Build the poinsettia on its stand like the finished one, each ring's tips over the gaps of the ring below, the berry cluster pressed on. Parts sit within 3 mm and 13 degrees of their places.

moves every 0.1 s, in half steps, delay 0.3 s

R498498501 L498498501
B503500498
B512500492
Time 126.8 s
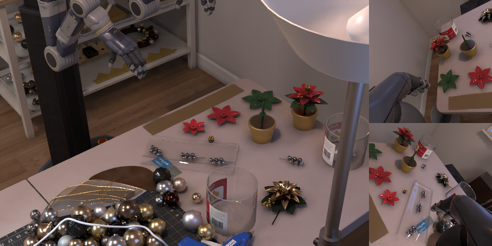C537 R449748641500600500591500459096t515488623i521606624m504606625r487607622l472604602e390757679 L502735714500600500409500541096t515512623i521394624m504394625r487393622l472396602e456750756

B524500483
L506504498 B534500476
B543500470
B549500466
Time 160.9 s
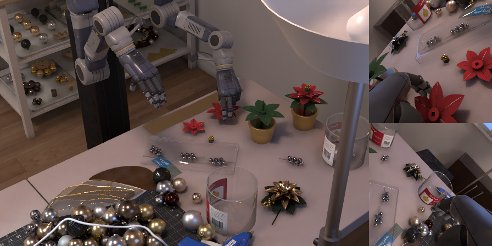C537 R467748604500600500578500438096t515488623i521606624m504606625r487607622l472604602e419757656 L526805664501600498483502599072t515495625i523409625m507408625r490458557l478459552e475757750

hold
hold
L499496502
L499490502
L499484502
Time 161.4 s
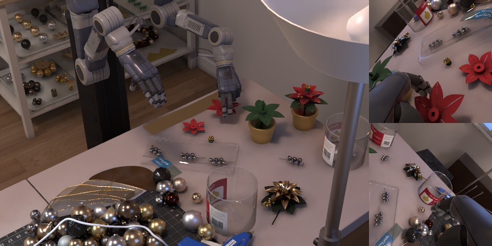C537 R467748604500600500578500438096t515488623i521606624m504606625r487607622l472604602e419757656 L526803664501600498483502599072t515495625i523409625m507408625r490457556l478458551e475757750

L500478500
L501472498
L500466500500498500500
L501462498499488502500
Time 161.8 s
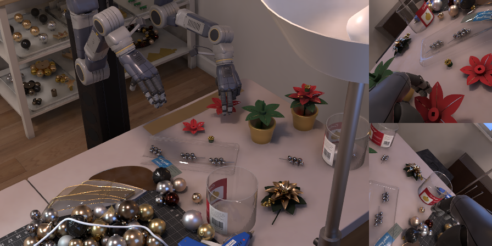C537 R467748604500600500578500438096t515488623i521606624m504606625r487607622l472604602e419757656 L526800664501600498483502599072t515495625i523409625m507408625r490457556l478458551e475757749

L504458498500480503500
L504456498500474503500
L505454497500472500500
L511450491500470500500
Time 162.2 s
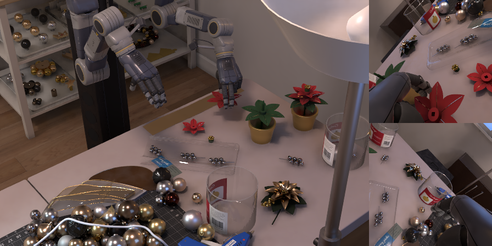C537 R467748604500600500578500438096t515488623i521606624m504606625r487607622l472604602e419757656 L527792663500600498475502597072t515495625i523409625m507408625r490457556l478458551e476757749

L516446488499470502500
L523444483500468503500
L525448477502466501500
L527456473500466500500
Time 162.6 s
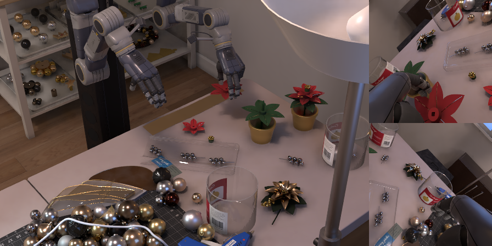C537 R467748604500600500578500438096t515488623i521606624m504606625r487607622l472604602e419757656 L530781661500600497454502589072t515495625i523409625m507408625r490457556l478458551e479757746

L529466473499466502500
L532478470499468502500
L535486467500468500500
L537488464500468500500
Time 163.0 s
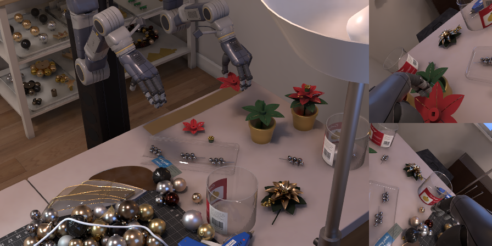C537 R467748604500600500578500438096t515488623i521606624m504606625r487607622l472604602e419757656 L536771655499600497432501574072t515495625i523409625m507408625r490457556l478458551e487757737

L539490462499468502500
L537492464499470502500
L535496467500472500500
L532500470500480500500
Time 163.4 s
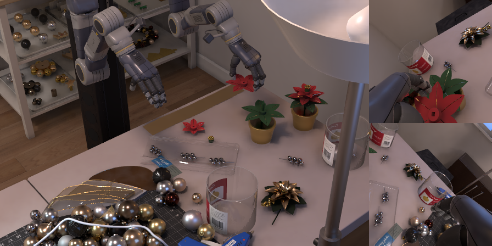C537 R467748604500600500578500438096t515488623i521606624m504606625r487607622l472604602e419757656 L544769647499600497416501555072t515495625i523409625m507408625r490457556l478458551e494755726

L529504473500488500500
L525510477
L520512480t502486500i501507501m498506500
L516512485
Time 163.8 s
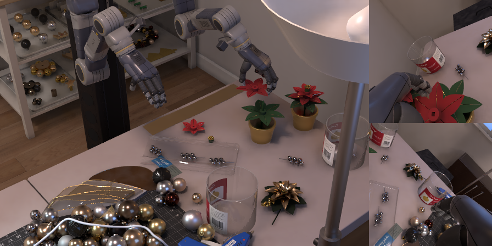C537 R467748604500600500578500438096t515488623i521606624m504606625r487607622l472604602e419757656 L552769640498600497409500541072t515495625i523409625m507408625r490457556l478458551e499751717

L513510488
L509508492
L504504495
hold
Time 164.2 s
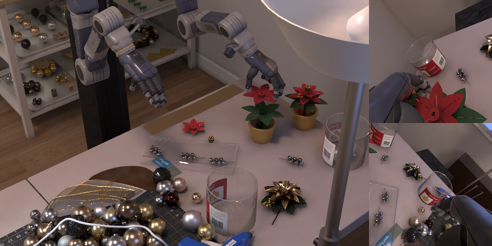C537 R467748604500600500578500438096t515488623i521606624m504606625r487607622l472604602e419757656 L556772635498600497409500540072t516495625i523409625m506408625r490457556l478458551e501749714

L499498502t500486499
hold
hold
L500500503
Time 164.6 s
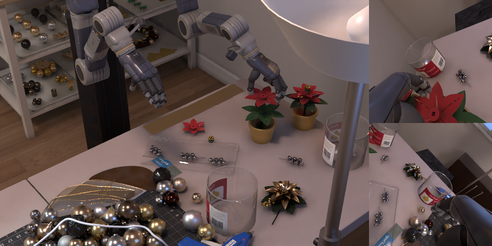C537 R467748604500600500578500438096t515488623i521606624m504606625r487607622l472604602e419757656 L557772635499600497409500541072t516495625i523409626m506408625r490457556l478458551e502749714

L502502501500502500500
L502504501
L499504502t499487500
L499506502
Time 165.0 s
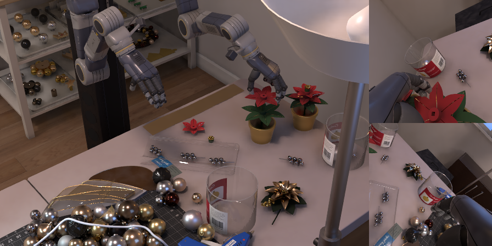C537 R467748604500600500578500438096t515488623i521606624m504606625r487607622l472604602e419757656 L557773635499600497409500541071t516495624i523409626m506408625r490457556l478458551e502749714

L499506502
L500504503
L500506503
L499506502
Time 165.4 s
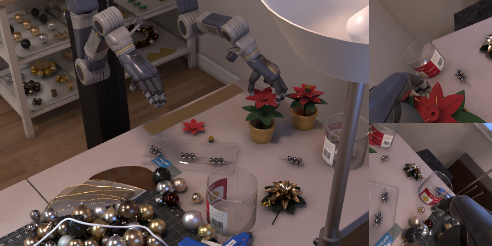C537 R467748604500600500578500438096t515488623i521606624m504606625r487607622l472604602e419757656 L557774634499600497409500541071t515495624i523409626m506408625r490457556l478458551e501749714

L499506502
L499504502
L499504502
L499504502
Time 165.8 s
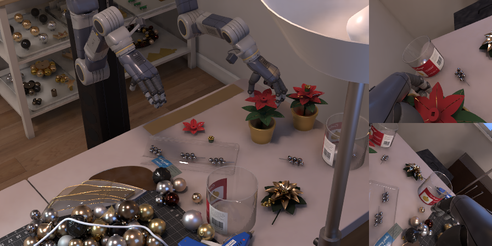C537 R467748604500600500578500438096t515488623i521606624m504606625r487607622l472604602e419757656 L557776634498600497409500541071t515495624i523409626m506408625r490457556l478458551e501750715

L499504502
L500504503
hold
hold
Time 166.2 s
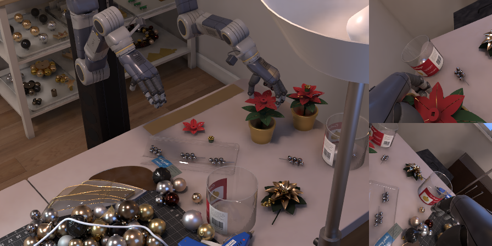C537 R467748604500600500578500438096t515488623i521606624m504606625r487607622l472604602e419757656 L557777634499600497409500541071t514495624i523409626m506408625r490457556l478458551e501750715

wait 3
L497498503
L497496503497500500500
L497496503494498500500
L497498503494498500500
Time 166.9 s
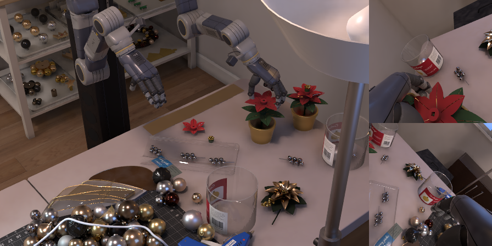C537 R467748604500600500578500438096t515488623i521606624m504606625r487607622l472604602e419757656 L557777635499600497409500541071t515494624i523409626m506409625r490457556l478458551e501750715

hold
hold
hold
hold
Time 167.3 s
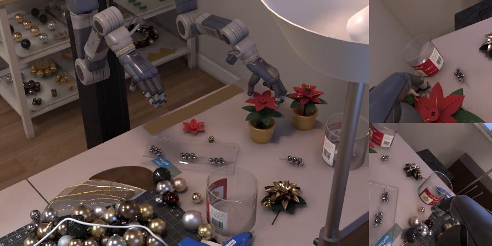C537 R467748604500600500578500438096t515488623i521606624m504606625r487607622l472604602e419757656 L557777635498600494409501541070t514494624i523409626m506409625r490457556l478458551e500751716

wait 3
L499500502t502488500
hold
L499502502
hold
L499502502
L499502502
L499502502
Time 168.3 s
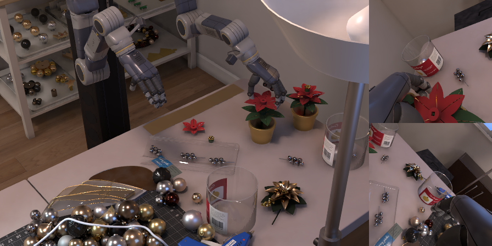C537 R467748604500600500578500438096t515488623i521606624m504606625r487607622l472604602e419757656 L557778635498600494409501541070t515494624i523409626m506409625r490457556l478458551e500751716

L499502502
hold
hold
hold
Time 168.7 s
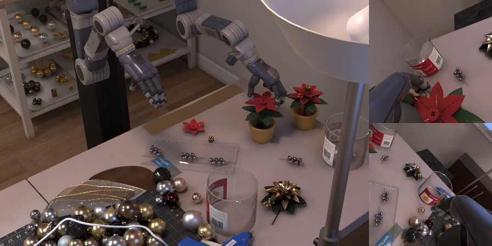C537 R467748604500600500578500438096t515488623i521606624m504606625r487607622l472604602e419757656 L557778635498600494409501541070t515494624i523409626m506409625r490457556l478458551e500751716

L499500502
L499502502
L499504502
L499504502
L499504502
L499506502
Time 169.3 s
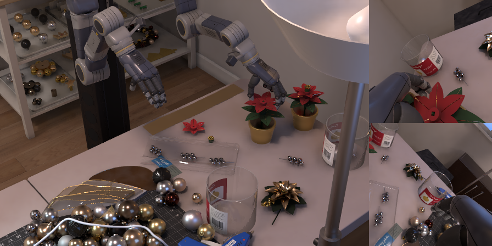C537 R467748604500600500578500438096t515488623i521606624m504606625r487607622l472604602e419757656 L557779635498600494409501541070t515494624i523409626m506409625r490457556l478458551e500751717

hold
L499502502
L499502502
hold
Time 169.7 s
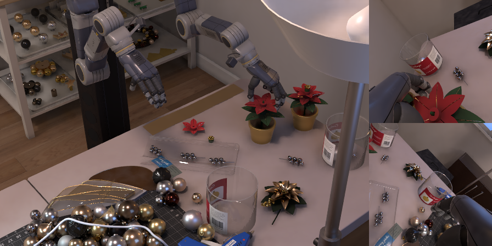C537 R467748604500600500578500438096t515488623i521606624m504606625r487607622l472604602e419757656 L557780635498600494409501541070t515494624i523409626m506409625r490457556l478458551e500751717

hold
hold
L499500502
L499504502
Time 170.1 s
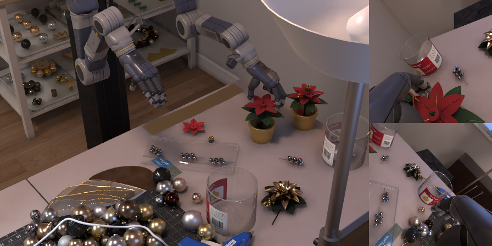C537 R467748604500600500578500438096t515488623i521606624m504606625r487607622l472604602e419757656 L557781635498600494409501541070t515494624i523409626m506409625r490457556l478458551e500751717

L499506502
L499508502
L499508502
L499508502
L499506502
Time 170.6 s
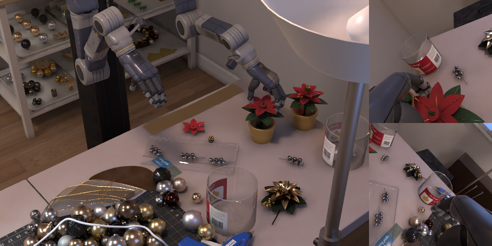C537 R467748604500600500578500438096t515488623i521606624m504606625r487607622l472604602e419757656 L557782635498600494409501541070t515494624i523409626m506409625r490457556l478458551e499751717

L499504502
L499504502
hold
L499502502
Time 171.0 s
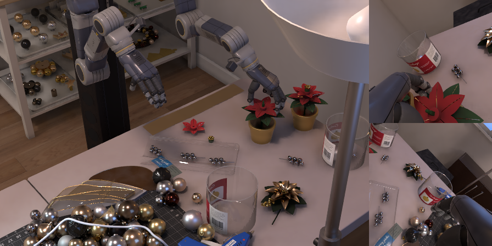C537 R467748604500600500578500438096t515488623i521606624m504606625r487607622l472604602e419757656 L557784635498600494409501541070t515494624i523409626m506409625r490457556l478458551e499751718

hold
hold
hold
L499502502
